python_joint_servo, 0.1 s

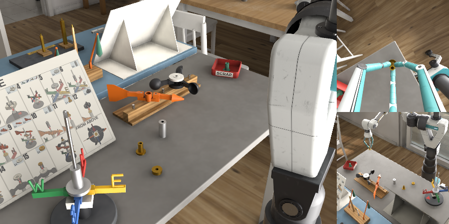R joints 91 127 -103 125 82 -75 -110, 182 -639 805, 0 0 -100, -34 94 0, 10, tips 0 -13 199, 9 6 199, -10 6 198. Torso joints 298. Base. Camera -71 625 1462, 45 -70 -55, -84 -54 0
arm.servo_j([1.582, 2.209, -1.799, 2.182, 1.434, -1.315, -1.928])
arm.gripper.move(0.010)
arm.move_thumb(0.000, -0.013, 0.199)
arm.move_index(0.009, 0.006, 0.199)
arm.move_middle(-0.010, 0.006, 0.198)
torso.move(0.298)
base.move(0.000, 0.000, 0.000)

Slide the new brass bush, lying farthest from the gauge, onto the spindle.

arm.servo_j([1.582, 2.210, -1.792, 2.182, 1.439, -1.322, -1.930])
arm.gripper.move(0.000)
arm.move_thumb(0.000, -0.001, 0.194)
arm.move_index(-0.007, -0.004, 0.192)
arm.move_middle(0.005, -0.003, 0.192)
